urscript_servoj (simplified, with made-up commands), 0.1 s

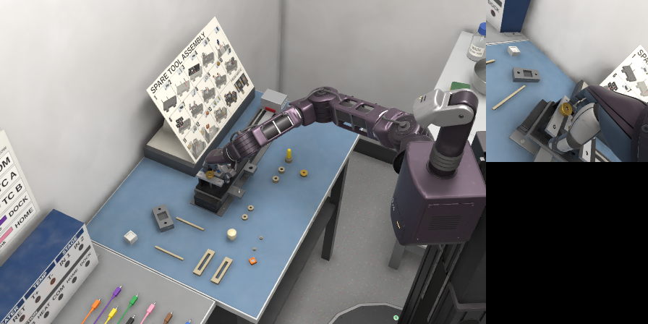R joints 59 53 -68 91 37 -72 71, 574 -311 985, 1 0 -100, 86 -50 1, 42, tips 13 3 105, 13 78 105, 5 36 62, -8 34 56, -18 34 48. Torso joints 773. Base. Camera 513 865 2391, -1 -66 -75, -100 4 -2
servoj([1.0296, 0.9334, -1.1859, 1.5844, 0.6411, -1.2603, 1.2437])
rq_move(123)
set_thumb([0.013, 0.003, 0.105])
set_index([0.013, 0.078, 0.105])
set_middle([0.005, 0.036, 0.062])
set_ring([-0.008, 0.034, 0.056])
set_little([-0.018, 0.034, 0.048])
set_torso([0.773])
set_base([0.000, 0.000, 0.0000])

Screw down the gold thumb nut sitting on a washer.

servoj([1.0174, 0.9619, -1.1813, 1.6271, 0.6494, -1.2701, 1.2540])
rq_move(127)
set_thumb([0.013, 0.002, 0.105])
set_index([0.013, 0.076, 0.105])
set_middle([0.005, 0.037, 0.063])
set_ring([-0.009, 0.033, 0.056])
set_little([-0.018, 0.034, 0.049])
set_base([0.000, 0.000, -0.0001])
